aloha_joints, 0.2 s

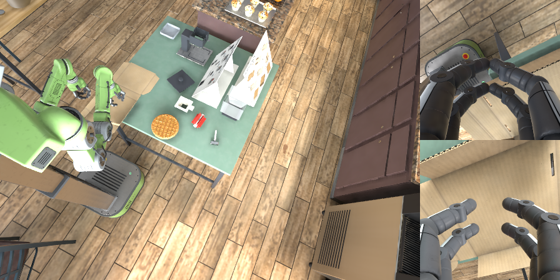R joints -30 -17 75 49 129 136 -4, 442 7 841, 0 0 -100, -96 30 0, 31, tips 18 -24 146, 18 23 147, -18 23 146, -18 -23 146. L joints 0 -37 64 89 113 156 -97, 380 199 840, 0 -1 -100, 87 -50 0, 0, tips 18 6 147, 18 -8 147, -18 -8 147, -18 6 147. Torso joints 673. Base. Camera -22 -723 2064, 38 7 -92, 43 -89 11
[0.007, -0.643, 1.117, 1.547, 1.977, 2.723, -1.693, 0.00, 0.018, 0.006, 0.147, 0.018, -0.008, 0.147, -0.018, -0.008, 0.147, -0.018, 0.006, 0.147, -0.516, -0.293, 1.301, 0.855, 2.247, 2.376, -0.078, 0.24, 0.018, -0.024, 0.146, 0.018, 0.023, 0.147, -0.018, 0.023, 0.146, -0.018, -0.023, 0.146, 0.673, 0.000, 0.000, 0.000]

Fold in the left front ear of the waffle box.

[0.024, -0.677, 1.076, 1.625, 1.971, 2.731, -1.594, 0.00, 0.018, -0.001, 0.144, 0.018, 0.002, 0.143, -0.018, 0.002, 0.143, -0.018, -0.004, 0.143, -0.514, -0.210, 1.257, 0.793, 2.276, 2.334, -0.164, 0.26, 0.018, -0.025, 0.147, 0.018, 0.025, 0.147, -0.018, 0.025, 0.147, -0.018, -0.025, 0.147, 0.673, 0.000, 0.000, 0.000]
